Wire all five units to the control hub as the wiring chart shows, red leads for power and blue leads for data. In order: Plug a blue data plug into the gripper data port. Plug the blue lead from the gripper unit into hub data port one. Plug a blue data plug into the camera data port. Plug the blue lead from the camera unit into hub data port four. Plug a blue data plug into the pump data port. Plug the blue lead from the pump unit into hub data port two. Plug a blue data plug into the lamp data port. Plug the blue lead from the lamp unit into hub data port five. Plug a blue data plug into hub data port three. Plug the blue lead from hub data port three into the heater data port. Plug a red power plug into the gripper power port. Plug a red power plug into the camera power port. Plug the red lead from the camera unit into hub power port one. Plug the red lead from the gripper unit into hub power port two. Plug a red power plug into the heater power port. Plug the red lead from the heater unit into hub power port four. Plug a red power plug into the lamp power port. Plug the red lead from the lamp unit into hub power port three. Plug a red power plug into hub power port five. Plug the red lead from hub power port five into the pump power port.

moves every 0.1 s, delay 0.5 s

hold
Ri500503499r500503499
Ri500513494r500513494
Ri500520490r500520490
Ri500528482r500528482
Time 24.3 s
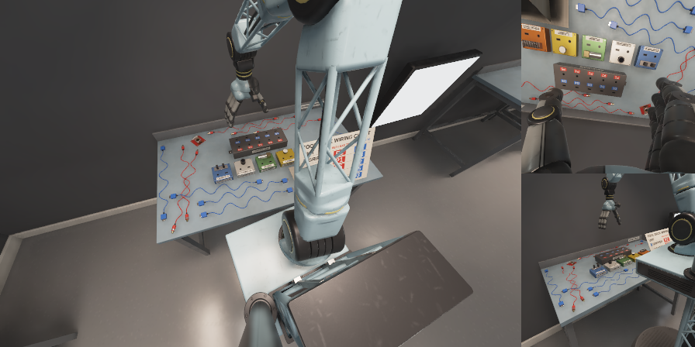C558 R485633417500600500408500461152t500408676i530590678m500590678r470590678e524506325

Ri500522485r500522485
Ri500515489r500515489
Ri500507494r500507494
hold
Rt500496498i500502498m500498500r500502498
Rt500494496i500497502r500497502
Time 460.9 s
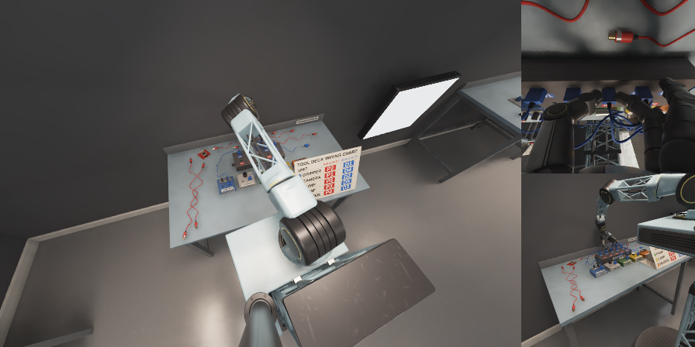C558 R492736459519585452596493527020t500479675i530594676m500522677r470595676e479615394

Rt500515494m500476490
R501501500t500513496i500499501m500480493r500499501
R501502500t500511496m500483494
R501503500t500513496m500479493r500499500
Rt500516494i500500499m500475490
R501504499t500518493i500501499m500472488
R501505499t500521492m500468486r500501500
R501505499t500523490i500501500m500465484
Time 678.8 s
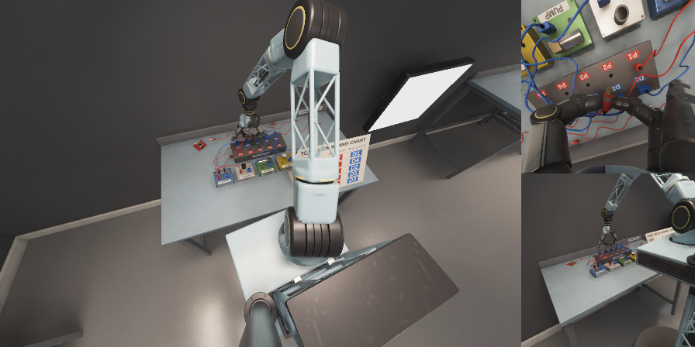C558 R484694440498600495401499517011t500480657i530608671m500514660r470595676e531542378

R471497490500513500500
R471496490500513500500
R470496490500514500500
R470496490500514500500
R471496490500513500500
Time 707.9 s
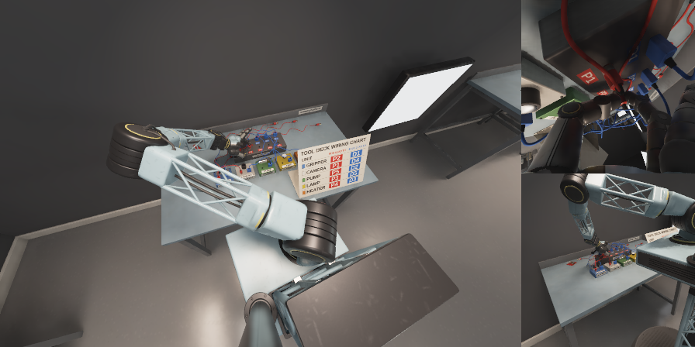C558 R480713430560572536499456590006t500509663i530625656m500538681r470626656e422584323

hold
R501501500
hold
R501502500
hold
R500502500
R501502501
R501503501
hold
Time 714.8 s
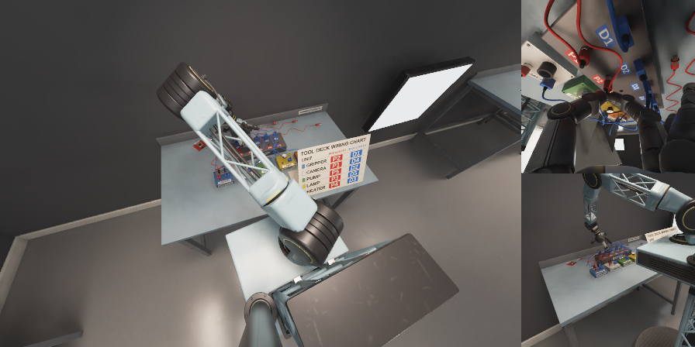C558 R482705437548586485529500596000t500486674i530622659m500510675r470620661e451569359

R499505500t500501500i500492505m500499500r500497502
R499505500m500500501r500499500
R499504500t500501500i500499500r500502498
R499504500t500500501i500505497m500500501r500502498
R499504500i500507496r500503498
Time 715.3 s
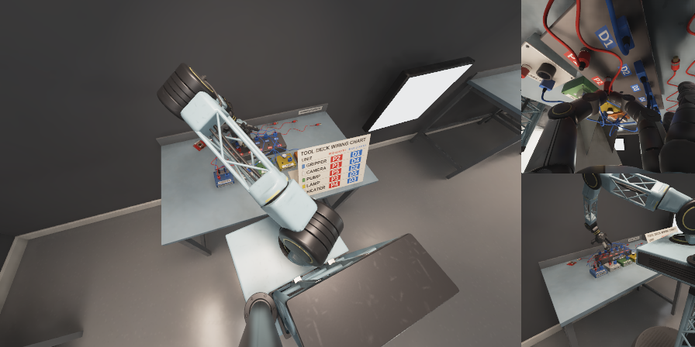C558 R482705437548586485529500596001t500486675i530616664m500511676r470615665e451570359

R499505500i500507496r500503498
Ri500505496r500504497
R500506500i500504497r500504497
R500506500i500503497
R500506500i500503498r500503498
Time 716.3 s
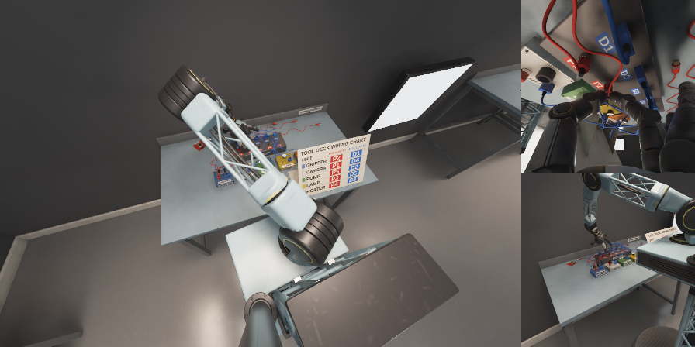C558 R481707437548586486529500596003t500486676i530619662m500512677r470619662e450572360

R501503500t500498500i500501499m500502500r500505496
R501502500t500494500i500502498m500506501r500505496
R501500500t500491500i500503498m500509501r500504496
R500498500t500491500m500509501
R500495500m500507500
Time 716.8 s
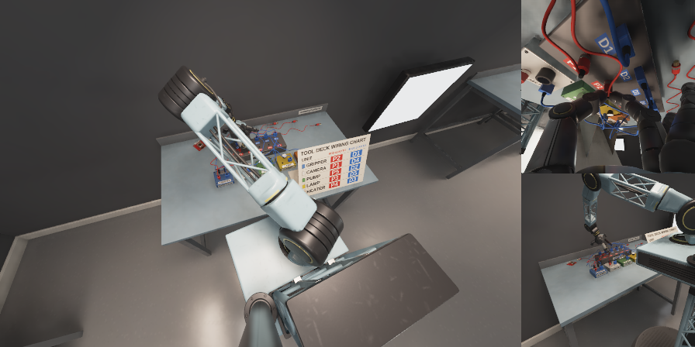C558 R481708437548586486529500596003t500486676i530621660m500512677r470618663e450572360

R500493500t500497500
R501490500m500501500
R501489500m500499500
R501488500
R500490500
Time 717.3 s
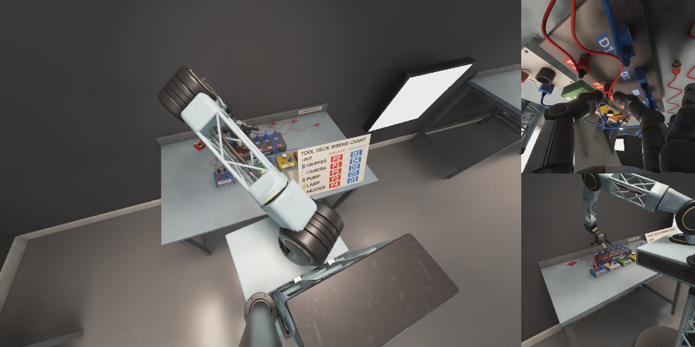C558 R481707437548586485529500596017t500479676i530625657m500520678r470624658e451571360

R500494500
hold
hold
hold
R500498500
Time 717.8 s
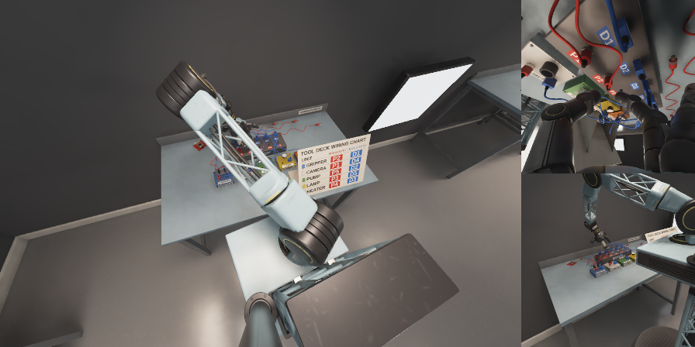C558 R481702437548587486529500596023t500476676i530625657m500522678r470625657e451568358

R500492500e500493500
R500485500e500485500
R500478500e500479500
R501474500e501477499
R500478500e500479500
R500479500e500479500
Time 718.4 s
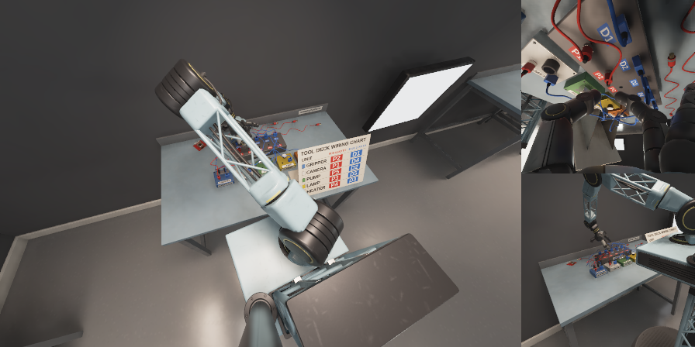C558 R481700437548586485529500596022t500476676i530625657m500522678r470625657e452567358

R500480500e500480501
R501479500e500480500
R501480500e500481500
R500482500e500482501
R500484500e499483501
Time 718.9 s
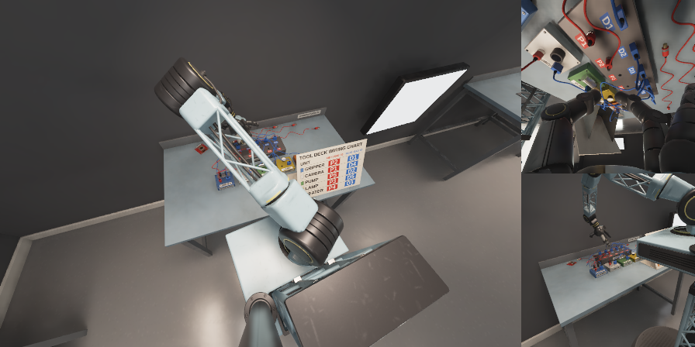C558 R481699437548587486529500596022t500476676i530625657m500522678r470625657e452567357

R500488500e498486502
hold
hold
hold
hold
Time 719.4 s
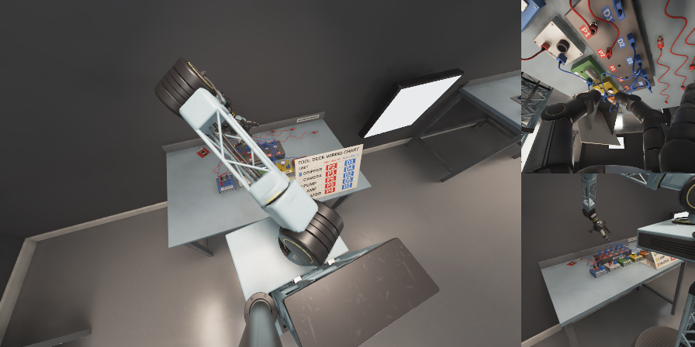C558 R481699437548587485529500596022t500476676i530625657m500522678r470625657e452567357

hold
hold
R500500500500501501500
R501502501501502502500
R502504503502503503500
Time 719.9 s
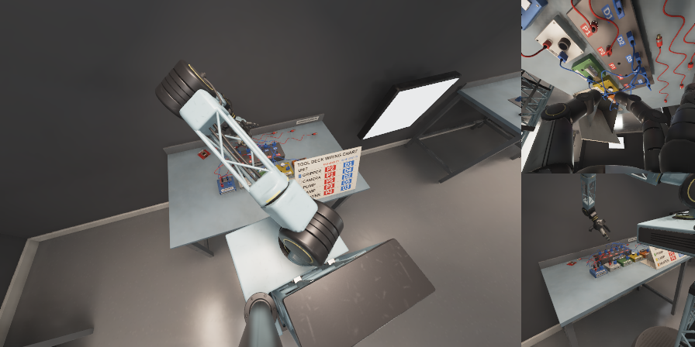C558 R481701437548587485529500596022t500476676i530625657m500522678r470625657e452567358

R501506504504504505500
R501507505505505507500e512491506
R502507506507507508500
R503508508508509509500e518487508
R502509508509511510500
R502507511510513511500e524484510
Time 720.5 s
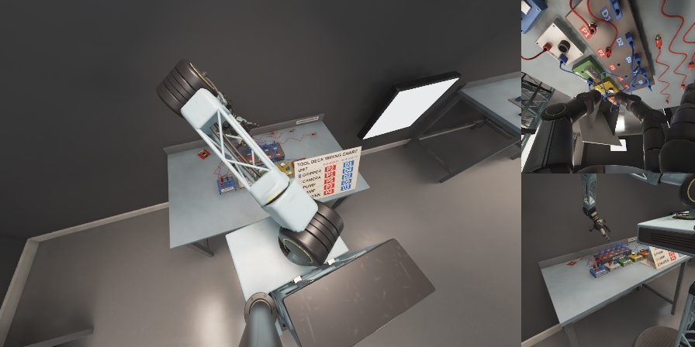C558 R481702437546588485532499595022t500476676i530625657m500522678r470625657e453567359

R503505512511514512500
R505503515512515512500e529482509
R506501516513517513500
R508498517514519513500e532480508
R511494519515520512500
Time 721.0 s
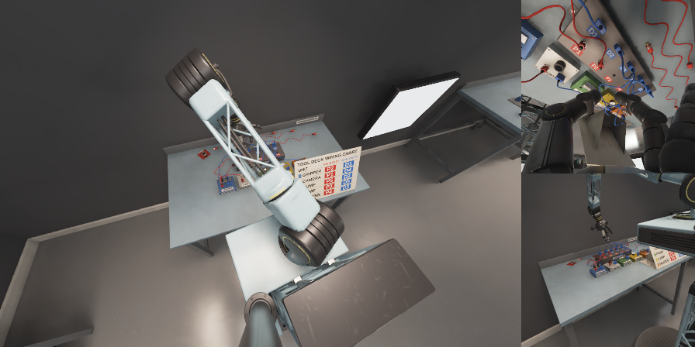C558 R482707441531595492546493589022t500476676i530625657m500522678r470625657e460562362

R514491519515521512500e534479505
R517488519515522511500e537479504
R522484519515523510500
R525482517515524510500
R528481515515524509500
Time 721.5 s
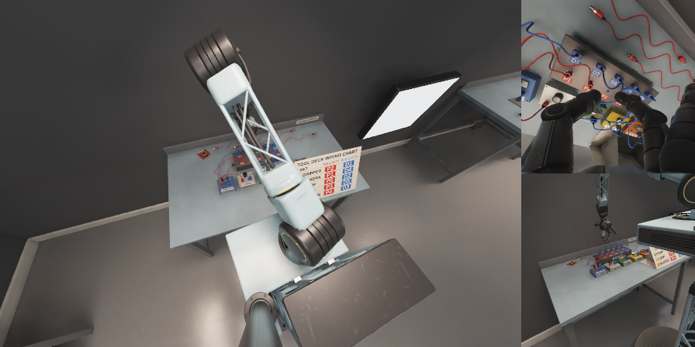C558 R484708449510599508572488569022t500476676i530625657m500522678r470625657e474553367

R532479513515523508500
R534478511514522507500
R536478508513522505500
R536478505512521504500
R535479501511520504500
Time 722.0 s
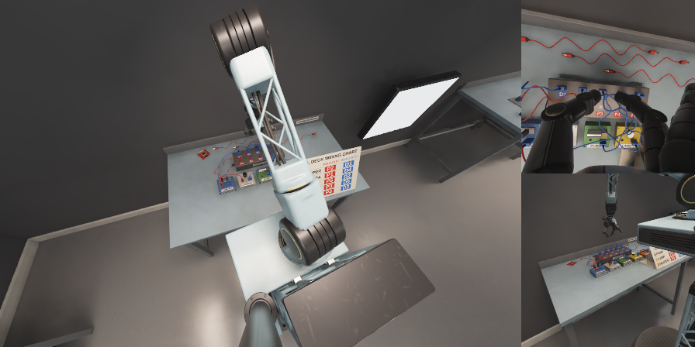C558 R493701460500594533595490530022t500476676i530625657m500522678r470625657e491543368

R537480499511519503500
R535481497510518502500e520488493
R531483495508516501500
R528484494507514501500e514491493
R524486494506511501500
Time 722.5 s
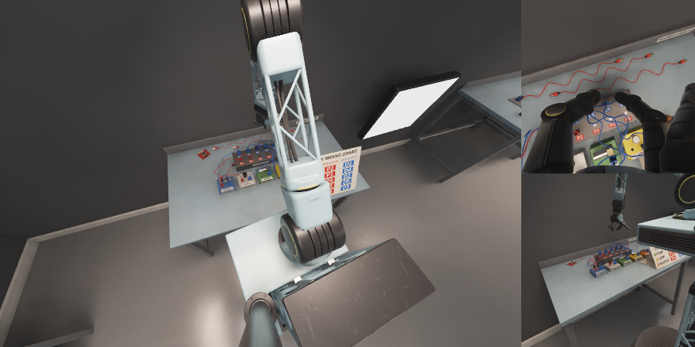C558 R512690466508584554599499487022t500476676i530625657m500522678r470625657e507534366

R521489494505510500500e511494495
R515491496504507500500
R511494497503505500500
R507497498502503500500
R503499498
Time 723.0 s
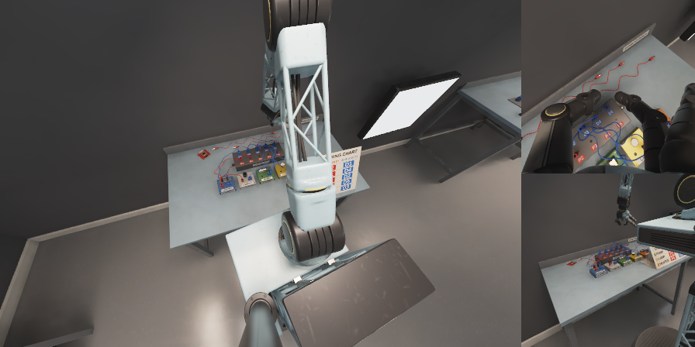C558 R530680464523575563590508458022t500476676i530625657m500522678r470625657e518528362

hold
hold
hold
Rt500507500i500502498m500510500r500502499
Rt500524491m500514502
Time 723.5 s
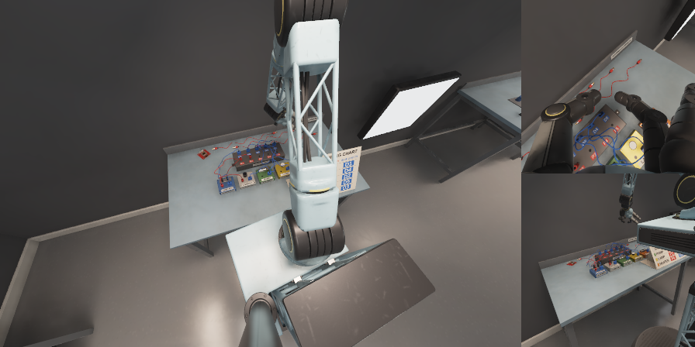C558 R538675462530571564585512448022t500476676i530625657m500522678r470625657e522526360

Rt500526489m500515502
Rt500525488m500515502
Rt500518490m500513500r500502498
Rm500512500r500502498
Rm500512499
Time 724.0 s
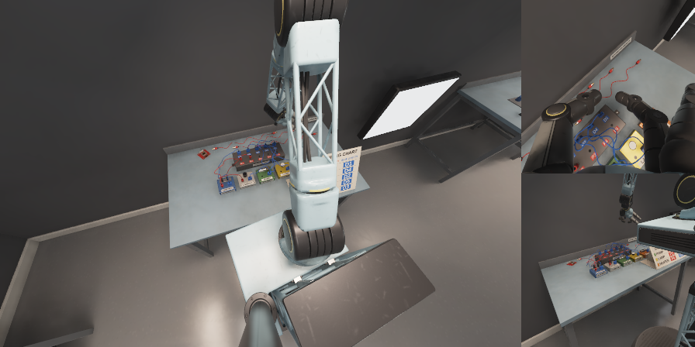C558 R538675462530570564584512448024t500479676i530625657m500526678r470626655e522526360

Rm500512498
Rm500511498
Rm500507499
hold
hold
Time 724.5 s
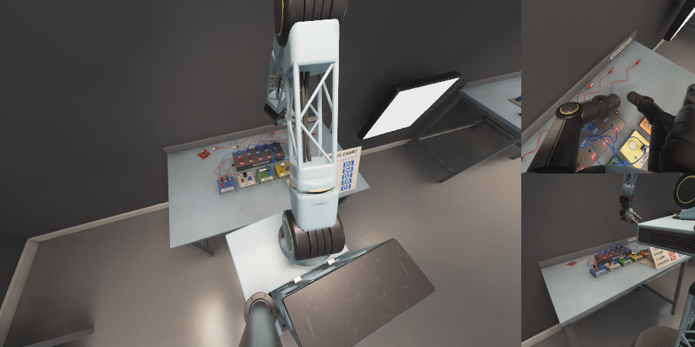C558 R538675462530570564584512448015t500509662i530626655m500546680r470625656e522526360

R505505504500501499500
R511511509500503498500
R517519514499504496500
R521522518499504495500
R524525520499505495500
R526527521500505495500
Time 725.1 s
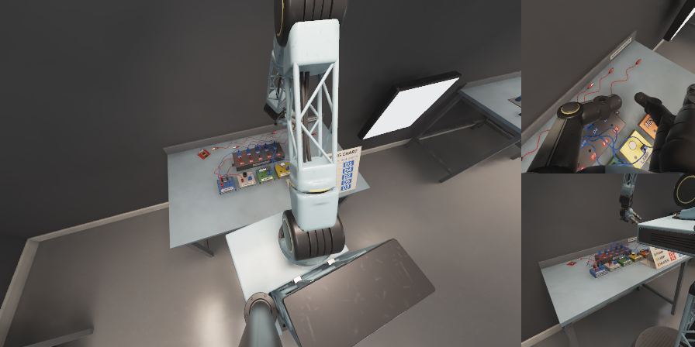C558 R538675462530570564584512448025t500510661i530626655m500558678r470625656e522526360

R527528522500506494500
R527528522500506494500
R526528522500506494500
R527529522499506494500
R528529523499505494500
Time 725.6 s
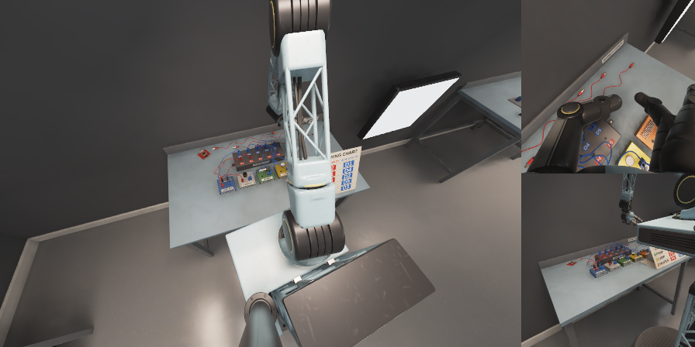C558 R547685469539569561581505442025t500510661i530626655m500558678r470625656e519536371

R527528523500505495500
R528527523500506495500
R528528523500506494500
R527529523500505494500
R526528523500505494500
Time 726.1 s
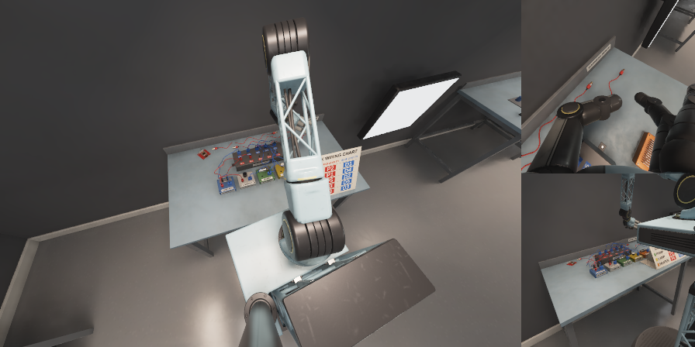C558 R560698480551565556575498434025t500510661i530626655m500558678r470625656e516555386

R527528523500505494500
R527529523500505494500
R527529523500505495500
R527529523500505495500
R526530522500505494500
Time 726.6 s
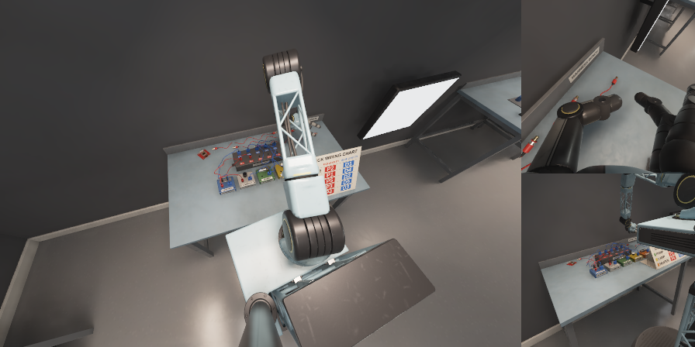C558 R576714492563561549568489427025t500510661i530626655m500558678r470625656e518577397

R526530521500505494500
R523530519500504495500
R519529516500503496500
R515524512501502497500
R510518509501501498500
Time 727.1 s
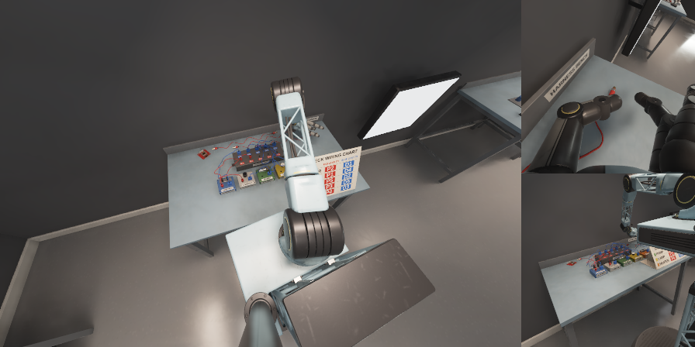C558 R592730505574554540557481420025t500510661i530626655m500558678r470625656e526604405

R506509505
R502503502501500499500
hold
hold
hold
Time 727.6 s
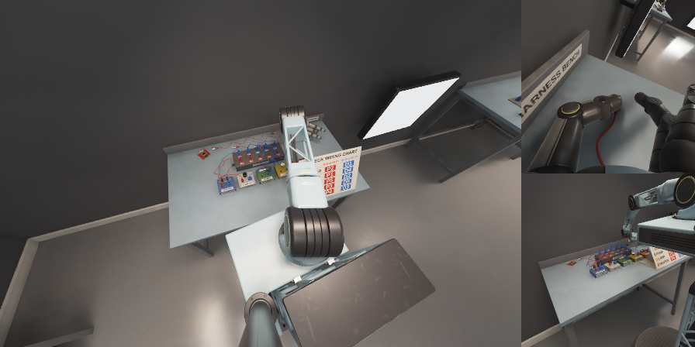C558 R603746514581548533549476416025t500510661i530626655m500558678r470625656e536634406

hold
R500501499
R501504499
R501507499
R501508500
